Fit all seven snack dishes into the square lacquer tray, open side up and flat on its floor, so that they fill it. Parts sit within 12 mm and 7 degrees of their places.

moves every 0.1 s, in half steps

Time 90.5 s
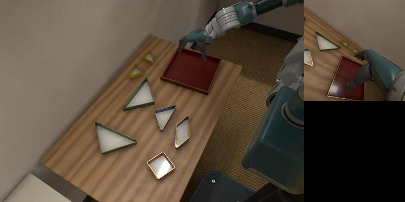C554 R537670434500600500417500556096t515488623i521606624m504606625r487607622l472604602e636592425

R500498497
hold
Ri501500500r500489501l500498501
Ri502500500m501500500r500458494l502476507
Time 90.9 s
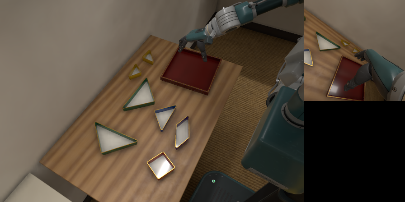C554 R537670434500600500417500556096t515488623i522605624m504606625r487601622l472603603e636592425

Rm502500500r502436467l506446496
Rm502500500r503447447l507438468
Ri501500500r502475452l504461454
Rl501487464
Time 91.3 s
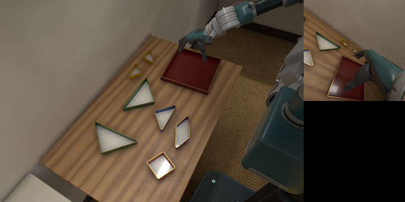C554 R537670434500600500417500556096t515488623i523605624m506606625r490540570l478538570e636592425

Rl501500483
Rr500500498l501500495
Rl501500496
R503500503501502501500l500500498
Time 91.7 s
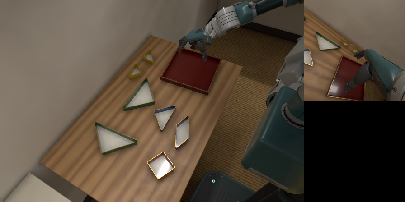C554 R537670434500600500417500556096t515488623i524605624m506606625r490540567l479539560e636592425

R508498512500506503500
R513496520500508503500
R516496529500512506500e529532505
R520498536500514506500e535544509
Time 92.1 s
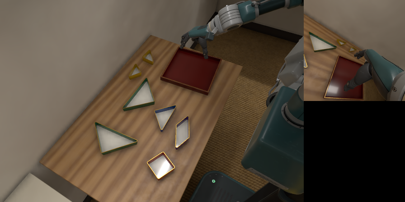C554 R540669440496600499422498562096t515488623i524605624m506606625r490540567l478539560e640596425

R525500542498516507500e541550506
R525504545497518508500e539558507
R524512543497520508500e536568510
R522520542495520507500e532576511
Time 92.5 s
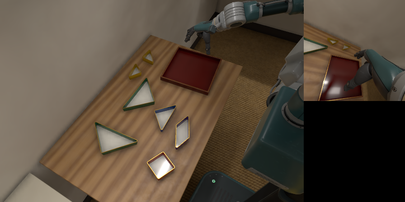C554 R545671450490599497432495573096t515488623i524605624m506606625r490540567l478539560e648608427

R518526538493520507500e528586512
R510534532490518507500e516592515
R498542524488514505500e501598518
R484548515488510505500e488598522
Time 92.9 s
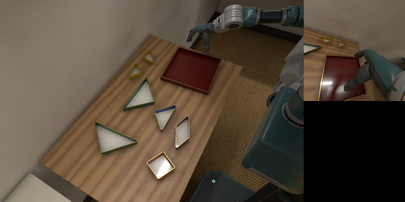C554 R546679457485598490441499581096t515488623i524605624m506606625r490540567l478539560e652629430

R466550504490508504500e472598523
R449548492490504501500e449594525
R432544479492500500500e434584526
R418538467493494498500e420572525
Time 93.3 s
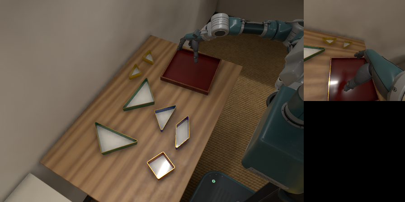C554 R534690454484597483442504582096t515488623i524605624m506606625r490540567l478539560e641650436

R407528455496490496500e407564523
R399518446500488494500e393550520
R395508436502488493500e385532516
R397500423499494493500e381514512
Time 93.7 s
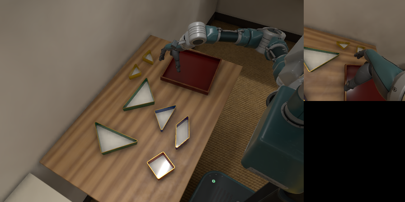C554 R511694442490598481436509576096t515488623i524605624m506606625r490540567l478539560e617661440

R405494414495502491500e379498508
R416492406492510488500e382482502
R429488405492518488500e387470495
R441486413496522487500e392462488
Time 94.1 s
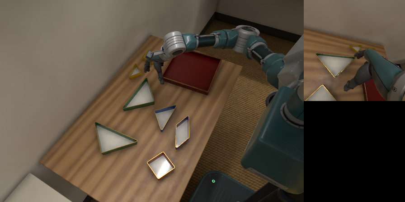C554 R494692422496597476445518581096t515488623i524605624m506606625r490540567l478539560e591657440

R454482423503522489500e402452484
R462478435509520489500e412446481
R470476446513520491500e422446477
R475476455516520494500e430444474
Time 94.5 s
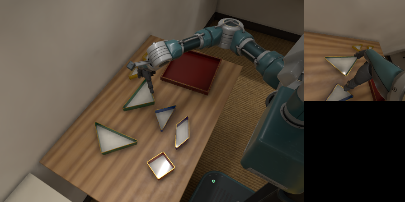C554 R486688410500599483460515590096t515488623i524605624m506606625r490540567l478539560e571646436

R482476465517520495500e440452473
R487476474517518498500e451456477
R490478480516514499500e464462479
R492482486514510501500e472468482
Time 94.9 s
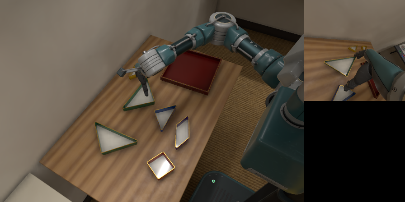C554 R483683405500600496471504596096t515488623i524605624m506606625r490540567l478539560e560636431

R493488490511508500500e477478483
R496490493506506500500e489484491
R499494496503502500500e497492497
hold
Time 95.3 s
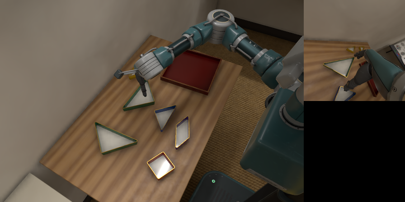C554 R483682405500600500475500597096t515488623i524605624m506606625r490540567l478539560e557632428

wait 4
R502498496
R502498493
hold
hold
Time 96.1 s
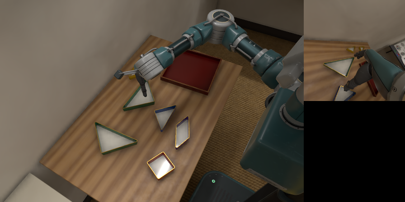C554 R483681404500600500474500597096t515488623i524605624m506606625r490540567l478539560e557632428

hold
R500502497t500503501i500498501m500497500
R500504497t500507502i500494502r500501499e499494499
R500508497t500502501i500495501m500498500e499494499
R502512496503500500500t500505501i500495500m500495500e500500500
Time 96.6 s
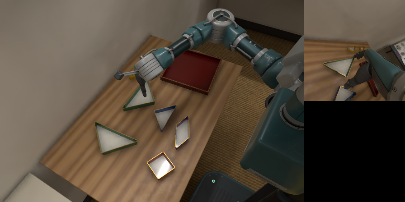C554 R483683404500600500474500597095t515492624i524600626m506604625r490541566l478539560e557631428

R502518496t500504500e500504500
R500518497503500500500i500497499m500495500e496510498
R499518499504500502500i500497500m500495500e496514498
R500518497t500504500i500494500m500495500e500510500
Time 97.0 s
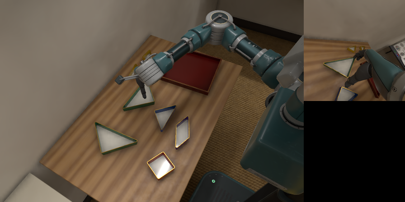C554 R482687404500600503474497597085t515497626i524596625m506597625r490541566l478539560e556633428

R502520496t500505499m500495500
R499518496503500500500t499500500i500496500
R499520496504500502500t500516501i500488500m500488499r500500498l501501498
R500520497t500503500i500495500m500496500r500500501l501500500
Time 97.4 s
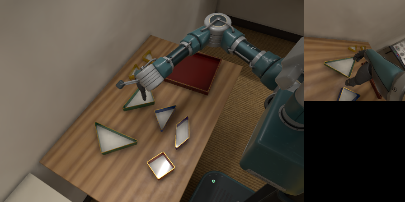C554 R482692404499600504474496597067t515506626i524586625m506588625r490541565l479539559e555635427

R501520499503500500500t500506499i500497500m500495500
R503518500t500501499i500495500m500495500r500499500l501500500
R503518497503500500500t501518499i499486499m500486498r500500497l500500498
R503520497504500502500t500500499i500495500m500496500r500499500l500501500
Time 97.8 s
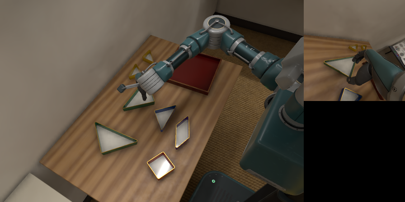C554 R483696404499600506474494596048t515515625i523577625m506579624r490540564l479539558e555638427

R500518497t500502499m500499500r500500501l500500501
R499516496t500505499i500498500m500497500r500501500l500500501
R500516497503500500500t501515498i500492499m500491499r500500497l500500497
R502518496504500502500t500503500i500496500m500496500r500500501l500500501
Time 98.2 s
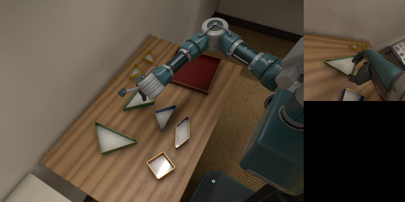C554 R482700404498600508474492596037t516522623i523573625m506574624r490540564l479539558e554640427

R502520496t500501500i500499500l500500501
R500520494503500500500t500506499i500497500m500498500r500501500l501500500e496506496
R500520497t500499501i500501501m500500501r500500501l501500500e493504495
R500520497504500502500t500509499i500495500m500495500r500500499l500500499
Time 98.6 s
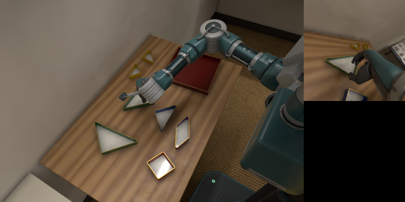C554 R482705404498599510474490596035t516523624i523573625m506574625r490540565l479539559e553641426

R501522499t499498501i500499500m500500501r500500501l500500501
R502516496t499503500i500495500m500496500
R503520497503500500500t500501501i500496500m500496500
R501518499
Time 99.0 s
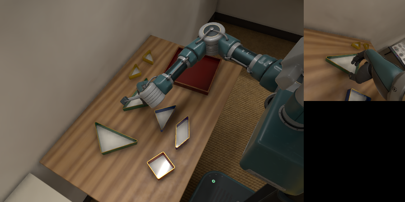C554 R483709404497599512474488596028t515526624i523568625m506569625r490540566l479539559e553644426

R500516497503502500500t500503500m500498500
R499514496t501512497i500494499m500495499r500500498l500500498
R499510496501500501500t500501500i501500500m500499500r500500501l501500500
R500506497t500504500i500498500m500498500r499500500
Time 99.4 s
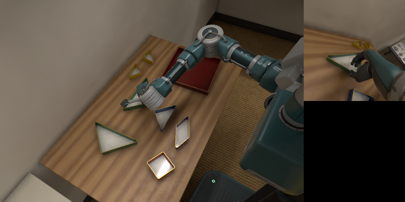C554 R482712404497599513475487596018t516532623i524564625m506566625r490540565l479539559e552646425

Rt499494502i500503501m500501501r500500501l500500501
Rt500496501
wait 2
R500500497t500500499i500499500m500499500
R500504497t500501500
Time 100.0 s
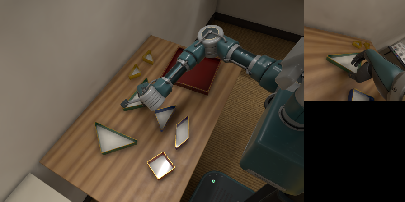C554 R482712404497599513475487596024t515527625i523566626m506566625r490540566l478539559e552646425

R500506497
R501508499
R501510499t500501500i500499500
R501510499m500499500
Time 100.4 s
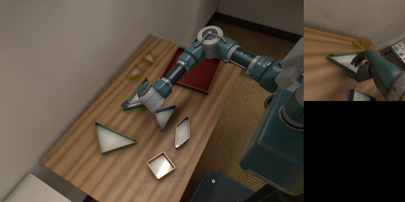C554 R482714404497599513475487596022t515528625i523565626m506566625r490540566l478539559e552648425

R501510499
R501510499
R501510499
R501510499
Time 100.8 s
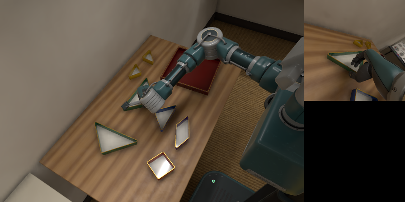C554 R483716404497599513475487596021t515529625i523564626m506565625r490540566l478539559e552649425

R500510497
R499510499
R499508499
R500506497
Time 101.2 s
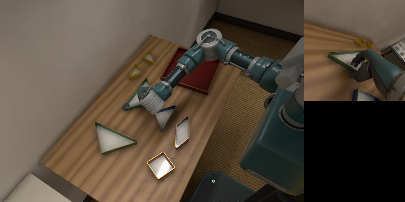C554 R482719405497599513475487596021t515529625i523564626m506565625r490540566l478539559e552650424

R500504497
hold
hold
Rt500501500i500498500
Rt500505500i500494500m500495500
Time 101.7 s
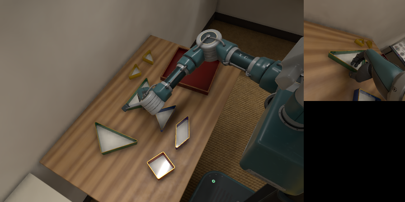C554 R482719405497599513475487596020t515529625i523564626m506565625r490540566l478539559e552651424

hold
Rt500505500i500494500m500495500
Rt500505500i500494500m500495500
Rt499505500i500494500m500495500
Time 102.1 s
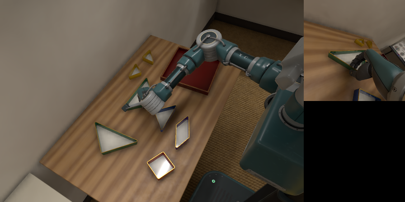C554 R482719405497599513475487596007t516535625i524557626m506558626r490540566l478539559e552651424

Rt499505500i500493500m500495500
Rt500505500i500499499m500495500
Rt500505500m500495500
Rt501508497i498493497m500497498
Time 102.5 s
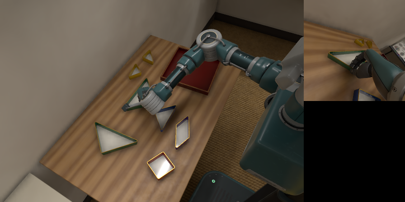C554 R482719405497599513475487596000t515539625i524555626m506554626r490540566l478539559e552651424

Rt502521491i497485495m500491494r500500497l500500498
Rt504531483i495480492m499485490l501500497
Rt505533482i495481491r500500497
Rt504533482i494481491m498485491r500500497l501501497
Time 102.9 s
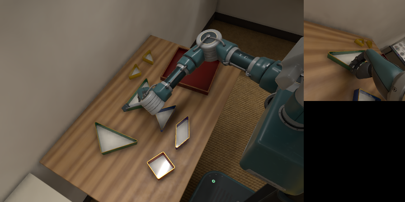C554 R482719405497599513475487596000t515540624i525552626m505553625r490540563l479539557e552651424

Rr500500497
Rl500500498
Rr500500497l500500498
hold
R501496499
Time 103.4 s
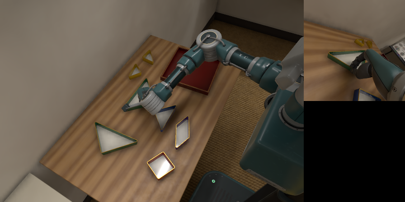C554 R482719405497599513475487596000t515541624i522552626m508553624r490540559l479540553e552651424

R503494497r500501498l500501498
R503492497
R502488496
R502480496r499501499l500501499
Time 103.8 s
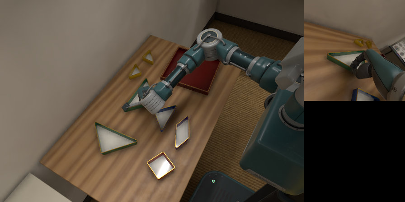C554 R483717404497599513475487596000t515541624i522552626m508553624r490541557l478541552e552650424

R503474494
R502468496e500478503
R500464497t505533483m496484491r500502499
R500462497
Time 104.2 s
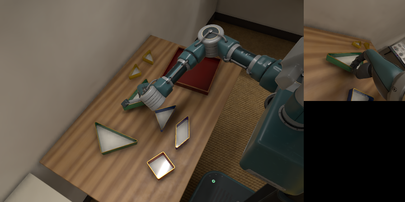C554 R483711404497599513475487596000t515541624i523552626m508553625r490543556l478542551e552646425

R501464499
R503472500
R500482500t505532483m496482489
R499490499
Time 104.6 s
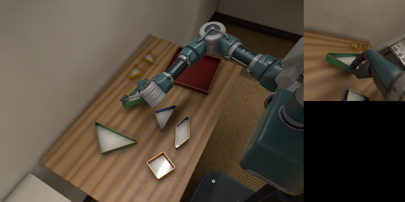C554 R483706405497599513475487596000t515541624i523553626m508554626r490543556l478542551e553644426

R499494499503500500500
hold
hold
hold
